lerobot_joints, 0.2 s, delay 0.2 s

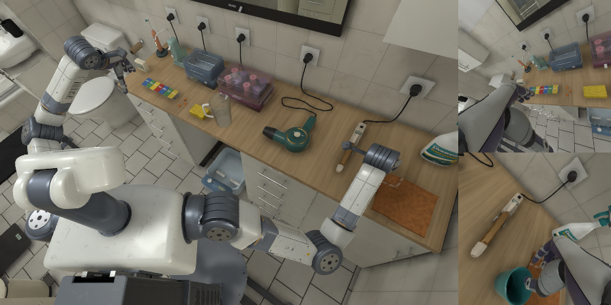R joints -19 49 62 97 36 -91 0, 273 -741 942, -18 -7 -98, 72 -69 -9, 17, tips 15 24 125, 15 69 126, 6 43 75, -10 40 66, -21 39 60. L joints 91 31 -56 93 60 -103 50, 609 139 1189, 0 0 -100, -100 0 0, 96, tips 15 12 123, 21 -106 124, 4 -106 125, -13 -107 122, -28 -104 102. Torso joints 686. Base. Camera -94 -319 1756, 52 11 -85, -1 -99 -13
{"right_j1.pos": -19.3, "right_j2.pos": 48.6, "right_j3.pos": 62.2, "right_j4.pos": 96.5, "right_j5.pos": 35.6, "right_j6.pos": -91.3, "right_j7.pos": 0.0, "right_grip.pos": 18, "right_thumb_x.pos": 15.0, "right_thumb_y.pos": 24.0, "right_thumb_z.pos": 124.6, "right_index_x.pos": 14.9, "right_index_y.pos": 68.8, "right_index_z.pos": 125.5, "right_middle_x.pos": 6.2, "right_middle_y.pos": 43.5, "right_middle_z.pos": 74.5, "right_ring_x.pos": -9.7, "right_ring_y.pos": 40.4, "right_ring_z.pos": 66.1, "right_little_x.pos": -21.2, "right_little_y.pos": 39.1, "right_little_z.pos": 59.7, "left_j1.pos": 91.2, "left_j2.pos": 30.5, "left_j3.pos": -56.5, "left_j4.pos": 93.1, "left_j5.pos": 59.7, "left_j6.pos": -103.2, "left_j7.pos": 49.9, "left_grip.pos": 100, "left_thumb_x.pos": 15.0, "left_thumb_y.pos": 12.0, "left_thumb_z.pos": 123.1, "left_index_x.pos": 21.1, "left_index_y.pos": -105.6, "left_index_z.pos": 124.2, "left_middle_x.pos": 4.0, "left_middle_y.pos": -106.2, "left_middle_z.pos": 125.3, "left_ring_x.pos": -12.6, "left_ring_y.pos": -106.9, "left_ring_z.pos": 121.5, "left_little_x.pos": -28.1, "left_little_y.pos": -104.4, "left_little_z.pos": 102.2, "t1.pos": 685.9, "forward.pos": 0.0, "left.pos": 0.0, "turn_left.pos": 0.0}

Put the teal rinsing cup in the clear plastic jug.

{"right_j1.pos": -19.5, "right_j2.pos": 45.8, "right_j3.pos": 61.0, "right_j4.pos": 96.1, "right_j5.pos": 34.6, "right_j6.pos": -88.0, "right_j7.pos": -0.5, "right_grip.pos": 18, "right_thumb_x.pos": 15.1, "right_thumb_y.pos": 23.8, "right_thumb_z.pos": 124.6, "right_index_x.pos": 14.7, "right_index_y.pos": 69.0, "right_index_z.pos": 125.5, "right_middle_x.pos": 6.1, "right_middle_y.pos": 43.5, "right_middle_z.pos": 74.6, "right_ring_x.pos": -9.8, "right_ring_y.pos": 40.4, "right_ring_z.pos": 66.2, "right_little_x.pos": -20.6, "right_little_y.pos": 39.3, "right_little_z.pos": 60.1, "left_j1.pos": 91.2, "left_j2.pos": 30.6, "left_j3.pos": -56.5, "left_j4.pos": 93.1, "left_j5.pos": 59.7, "left_j6.pos": -103.2, "left_j7.pos": 49.9, "left_grip.pos": 100, "left_thumb_x.pos": 15.0, "left_thumb_y.pos": 12.0, "left_thumb_z.pos": 123.1, "left_index_x.pos": 21.1, "left_index_y.pos": -105.6, "left_index_z.pos": 124.2, "left_middle_x.pos": 4.0, "left_middle_y.pos": -106.2, "left_middle_z.pos": 125.3, "left_ring_x.pos": -12.6, "left_ring_y.pos": -106.9, "left_ring_z.pos": 121.5, "left_little_x.pos": -28.1, "left_little_y.pos": -104.4, "left_little_z.pos": 102.2, "t1.pos": 685.9, "forward.pos": -0.2, "left.pos": -0.1, "turn_left.pos": 0.0}
